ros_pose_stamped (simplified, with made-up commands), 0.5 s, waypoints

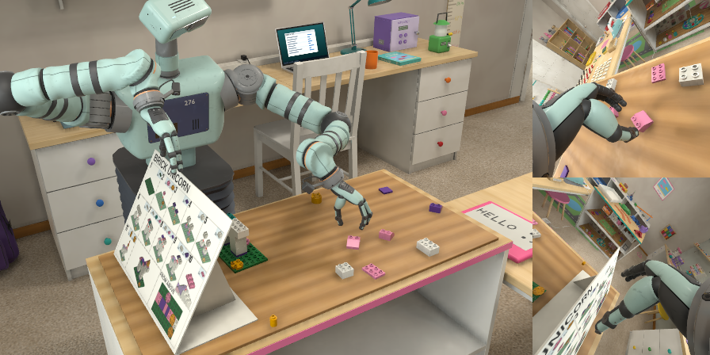R 515 -152 331, 3 0 -100, 100 0 3, 81, tips 13 -10 103, 18 89 104, 3 89 105. L 593 276 76, 2 2 -100, -73 -69 -2, 41, tips 13 -12 104, 20 -66 105, 6 -66 105. Base. Camera 1528 -441 797, -80 41 -45, 47 88 -4
right_pose: {position: {x: 0.5155, y: -0.1523, z: 0.3313}, orientation: {x: 0.708, y: 0.706, z: 0.011, w: 0.009}}
right_gripper: {position: 0.0806}
right_thumb: {thumb_x: 0.0126, thumb_y: -0.0103, thumb_z: 0.1033}
right_index: {index_x: 0.0178, index_y: 0.0890, index_z: 0.1043}
right_middle: {middle_x: 0.0034, middle_y: 0.0895, middle_z: 0.1053}
left_pose: {position: {x: 0.5931, y: 0.2762, z: 0.0758}, orientation: {x: -0.919, y: 0.395, z: -0.005, w: 0.010}}
left_gripper: {position: 0.0412}
left_thumb: {thumb_x: 0.0127, thumb_y: -0.0125, thumb_z: 0.1042}
left_index: {index_x: 0.0197, index_y: -0.0663, index_z: 0.1055}
left_middle: {middle_x: 0.0055, middle_y: -0.0662, middle_z: 0.1051}
base: {forward: 0.0000, left: 0.0000, turn_left: 0.000}

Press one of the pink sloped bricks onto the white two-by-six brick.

right_pose: {position: {x: 0.5154, y: -0.1524, z: 0.3313}, orientation: {x: 0.708, y: 0.706, z: 0.011, w: 0.009}}
right_thumb: {thumb_x: 0.0126, thumb_y: -0.0102, thumb_z: 0.1033}
left_pose: {position: {x: 0.5986, y: 0.2802, z: 0.0651}, orientation: {x: -0.929, y: 0.371, z: -0.004, w: 0.010}}
left_gripper: {position: 0.0410}
left_thumb: {thumb_x: 0.0122, thumb_y: -0.0127, thumb_z: 0.1042}
left_index: {index_x: 0.0197, index_y: -0.0664, index_z: 0.1055}
left_middle: {middle_x: 0.0055, middle_y: -0.0663, middle_z: 0.1051}
